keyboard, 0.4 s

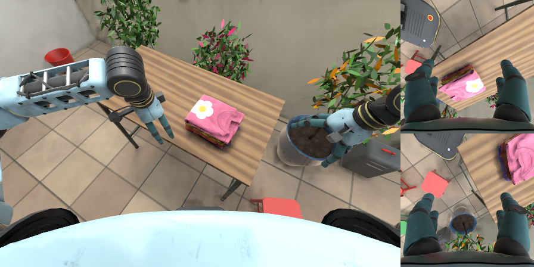R 333 411 209, -16 98 11, -49 -17 85, 112, tips 19 -66 131, 19 66 131, -19 66 131, -19 -66 131. L -138 414 282, -1 98 19, -49 -17 85, 112, tips 19 66 131, 19 -66 131, -19 -66 131, -19 66 131. Base. Head 0 60. Camera 653, 0 87 49, 100 0 0

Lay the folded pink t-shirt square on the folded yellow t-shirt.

esc
